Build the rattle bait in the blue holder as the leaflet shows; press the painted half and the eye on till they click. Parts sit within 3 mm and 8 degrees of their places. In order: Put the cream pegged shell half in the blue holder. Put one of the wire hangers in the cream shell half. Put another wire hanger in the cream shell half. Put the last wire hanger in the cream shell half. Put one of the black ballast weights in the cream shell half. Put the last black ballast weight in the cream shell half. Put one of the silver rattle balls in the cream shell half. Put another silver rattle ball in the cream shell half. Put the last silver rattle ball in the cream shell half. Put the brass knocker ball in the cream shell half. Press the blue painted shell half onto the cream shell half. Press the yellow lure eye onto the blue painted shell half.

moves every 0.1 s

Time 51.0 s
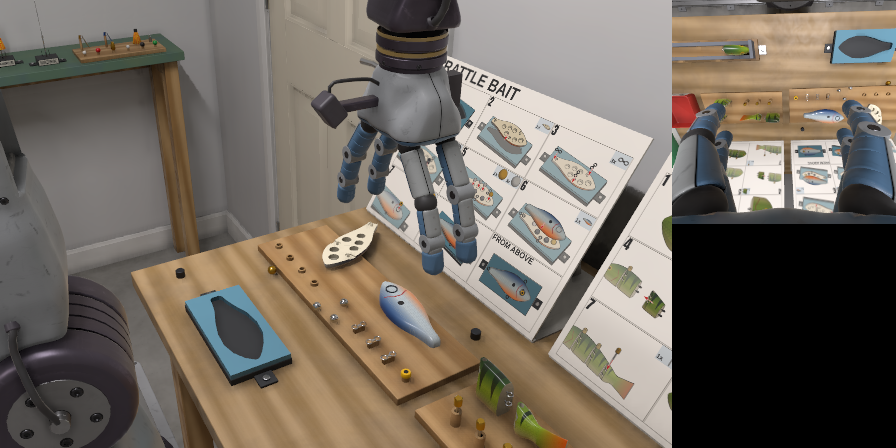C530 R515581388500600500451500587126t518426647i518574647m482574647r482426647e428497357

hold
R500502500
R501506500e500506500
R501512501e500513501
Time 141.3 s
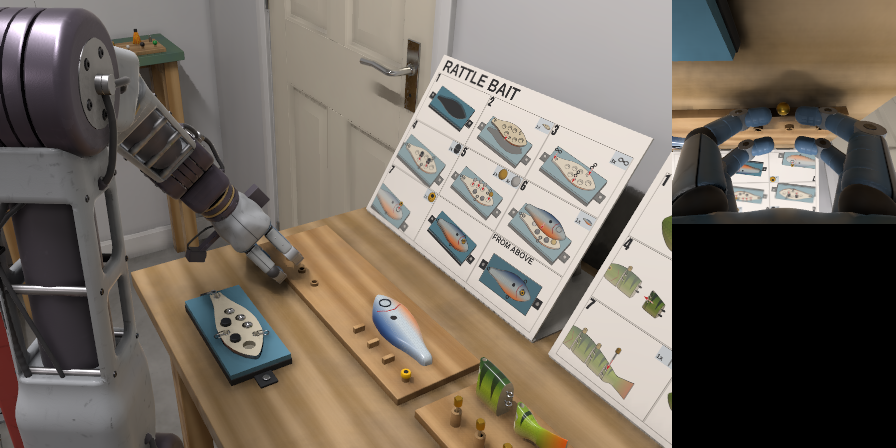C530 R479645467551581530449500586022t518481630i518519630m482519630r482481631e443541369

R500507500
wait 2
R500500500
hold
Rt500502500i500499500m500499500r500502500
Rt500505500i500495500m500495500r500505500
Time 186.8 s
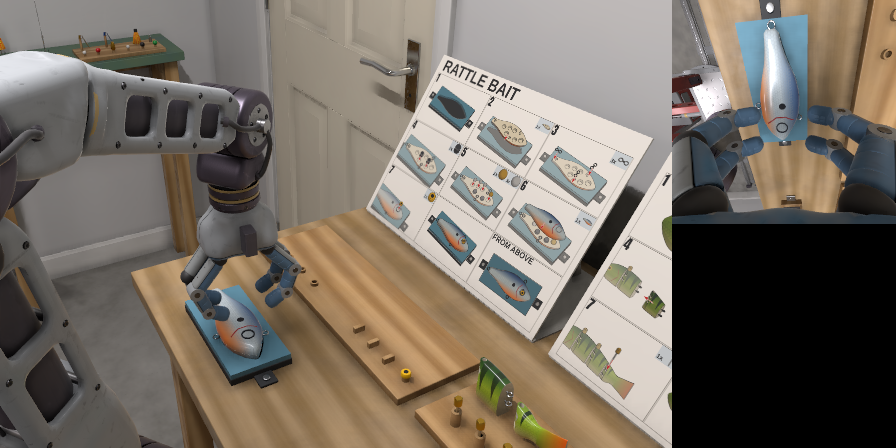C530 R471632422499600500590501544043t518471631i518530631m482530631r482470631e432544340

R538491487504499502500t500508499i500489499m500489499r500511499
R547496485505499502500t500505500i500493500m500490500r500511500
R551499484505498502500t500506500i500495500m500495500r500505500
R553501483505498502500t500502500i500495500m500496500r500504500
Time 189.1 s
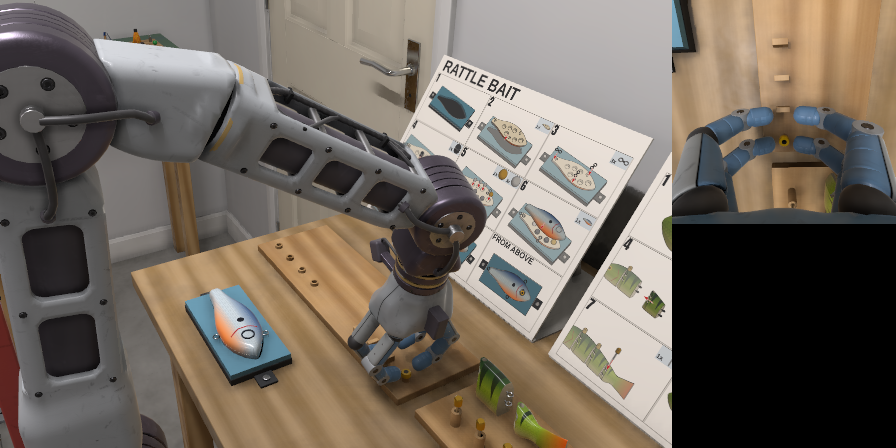C530 R518643407490598518587500549019t518482630i518518631m482518631r482482631e445541364

R500501500
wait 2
Rt500502500i500498500m500498500r500502500
Rt500505500i500495500m500495500r500505500
Ri500495500r500505500
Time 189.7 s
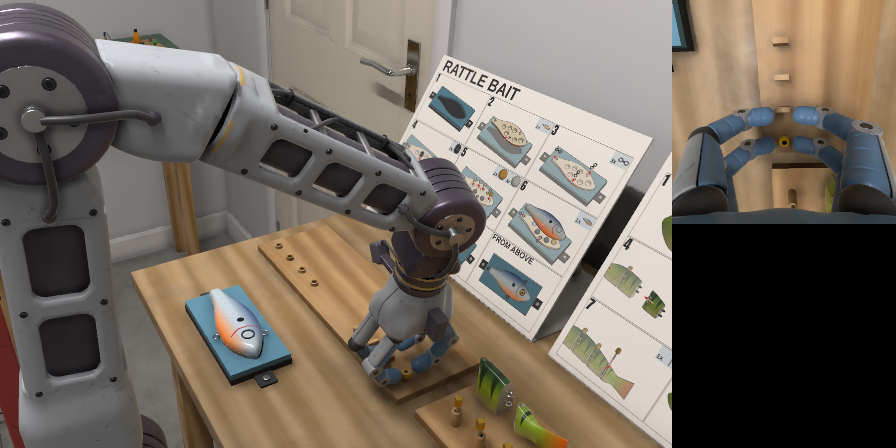C530 R518643407490598518587500549016t518484630i518516631m482516631r482484631e446541364

Rt500504500i500495500m500495500r500505500
Rt500503500i500495500m500495500r500505500
Rt500503500i500495500m500495500r500505500
Rt500503500i500495500m500499500r500501500
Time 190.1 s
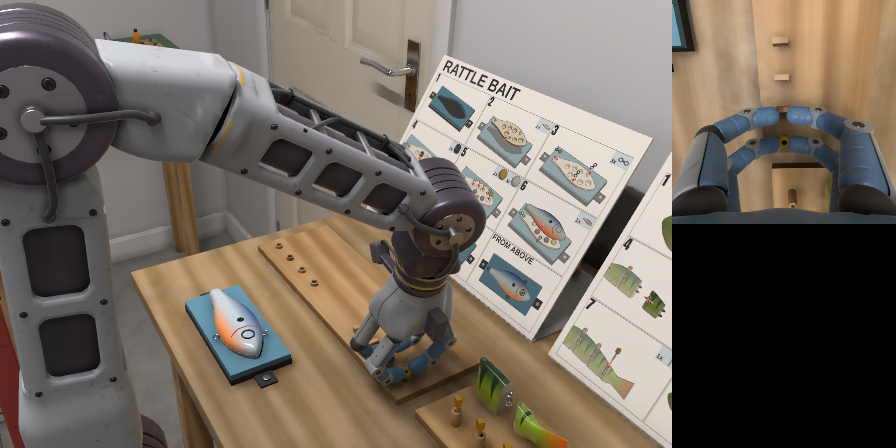C530 R518643407490598518587500549005t518489631i518510631m482512631r482488631e445541364

Rt500504500i500495499m500500499r500500499
Rt500504500i500495500m500500499
Rt500504500
Rt500499500i500499500m500499500r500501500
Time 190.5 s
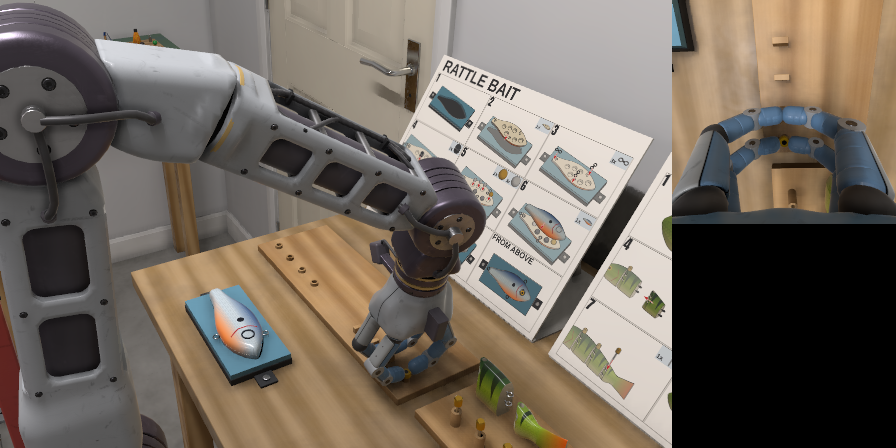C530 R518643407490598518587500549000t518492631i518506631m482512631r482488631e445541364

Rt500501498i500497497m500496498r500505498
Ri500496497m500495498
Rt500503498i500496497
R500498500r500505498
R500491500
R498483500
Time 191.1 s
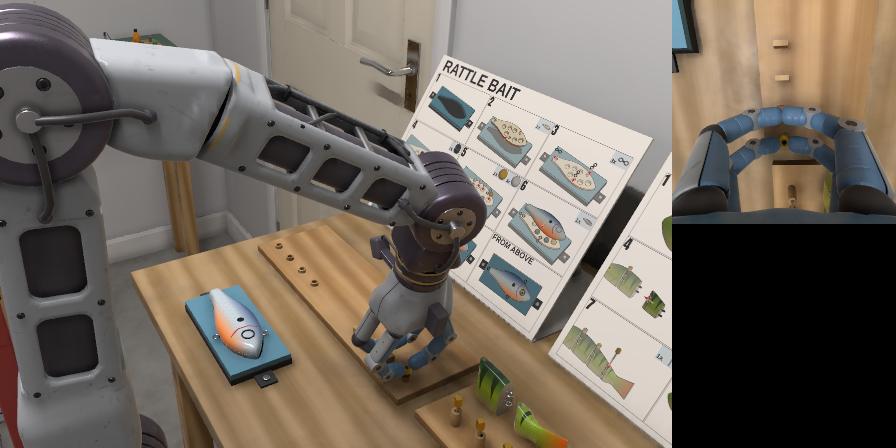C530 R518641407490598518587500549000t518492630i518505630m482512631r482488631e445541364

R488477503r500505497
R476475507
R463482512
R453493515
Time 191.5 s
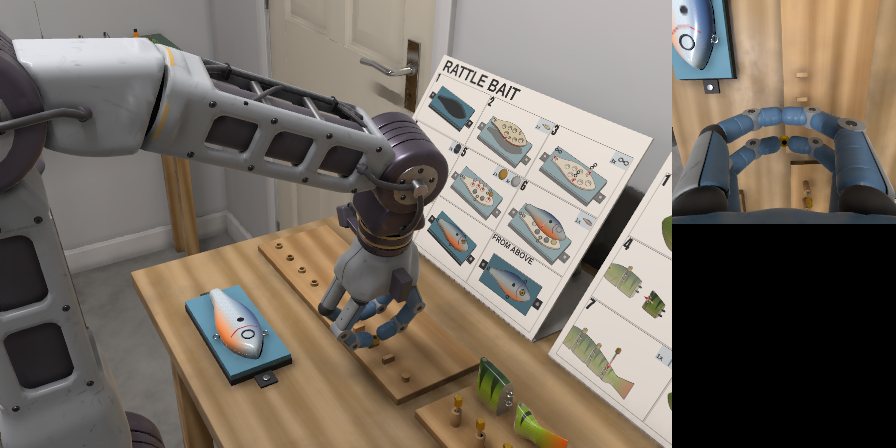C530 R506632411490598518587500549000t518492630i518505630m482512631r482488631e434542358

R447498516
R446500516m500495497
R446501516
R448502515
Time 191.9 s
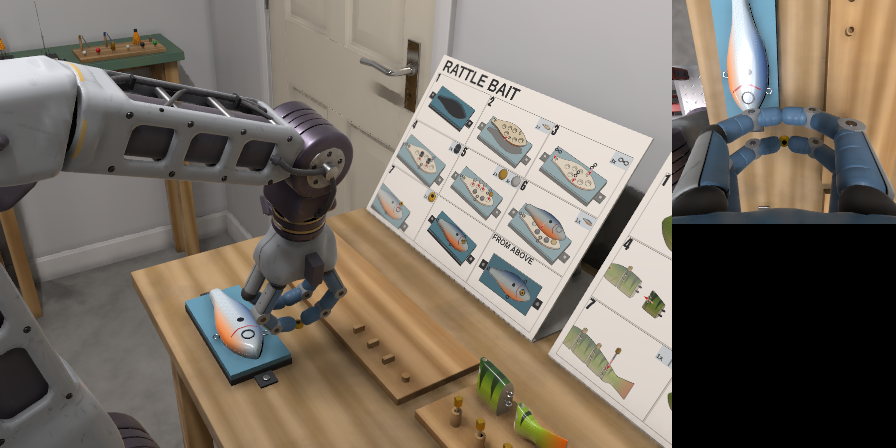C530 R482632417491598517587500549000t518492630i518505630m482512631r482488631e423544346

R454504513
R463506511
R477509507
R490511504
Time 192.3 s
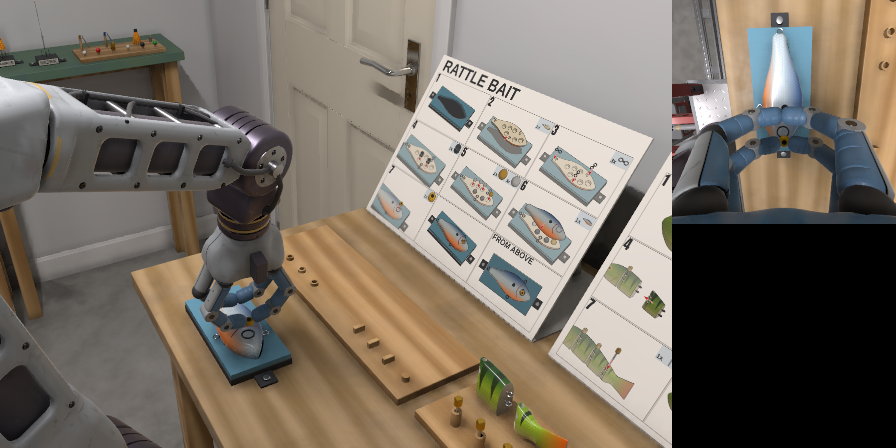C530 R469635421490598518587500549000t518492630i518505630m482512631r482488631e424546336

R497509501
R499505501
hold
hold
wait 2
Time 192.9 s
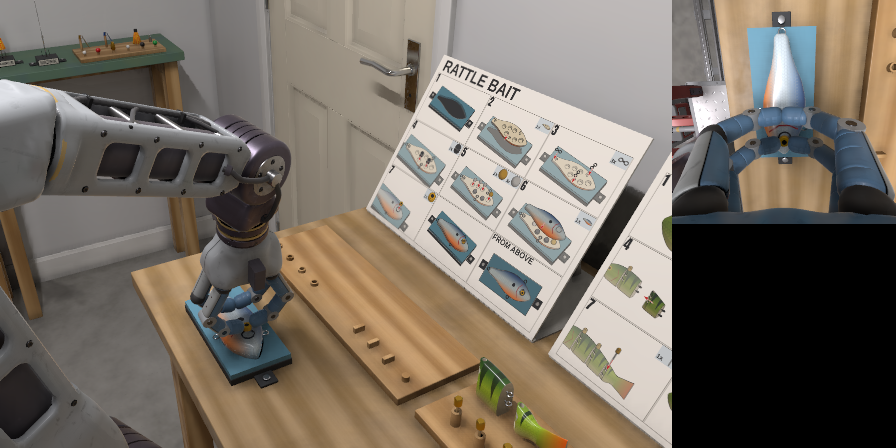C530 R468637421490598518587500549000t518492630i518505630m482512631r482488631e424546336

hold
R501503499
R501505499
R500505499
R500504500
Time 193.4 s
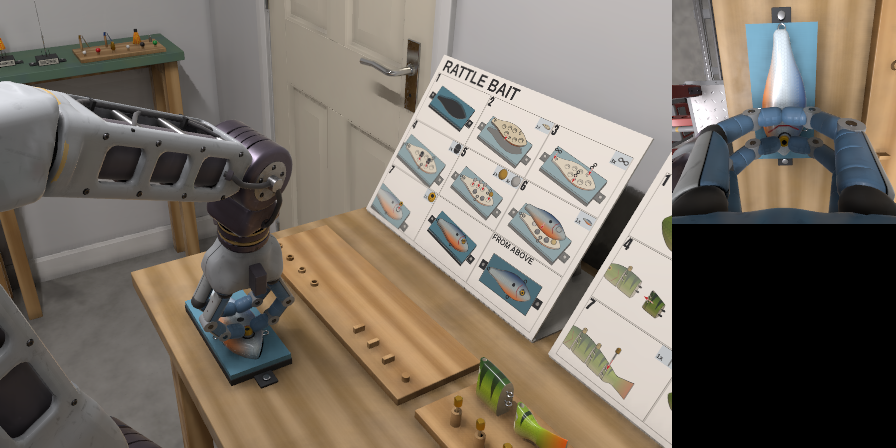C530 R469639421490598518587500549000t518492630i518505630m482512631r482488631e424546337

R500504500
R500503500
R500502500
R500502500
Rm500495498
hold
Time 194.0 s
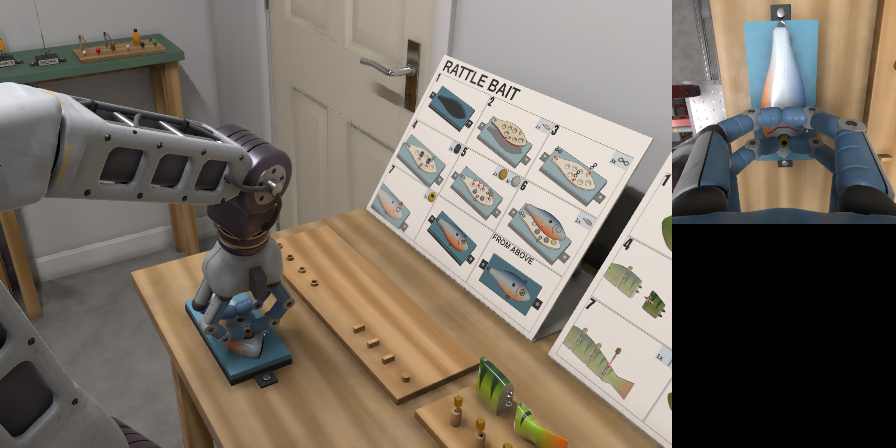C530 R469640421490598518587500549000t518492630i518505630m482512630r482488630e425546337

hold
R500501500t500500499i500498498m500496498r500504498
R500500500t500494501i500506500m500502500r500498500
Rt500487502i500515501m500509500r500491500
R500499500t500486501i500517501m500511500r500489500
